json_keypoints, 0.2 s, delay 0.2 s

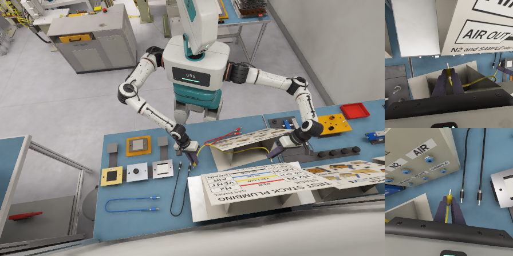R 494 120 68, 23 39 -89, 4 -92 -40, 14. L 382 506 170, 25 -28 -93, 45 -81 37, 14. Base. Camera 777 197 1060, -44 -14 -89, -28 96 -1
{"right": {"points": [467.0, 72.5, 174.5, 493.5, 135.4, 74.3, 494.8, 104.0, 60.8]}, "left": {"points": [351.8, 539.9, 281.7, 389.3, 492.2, 176.8, 373.8, 520.3, 164.2]}, "base": [0.0, 0.0, 0.000]}

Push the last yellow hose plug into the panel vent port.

{"right": {"points": [487.1, 86.0, 162.7, 501.7, 158.4, 67.6, 505.3, 141.3, 57.3]}, "left": {"points": [352.6, 541.1, 282.4, 385.9, 498.2, 174.9, 377.0, 514.6, 167.5]}}
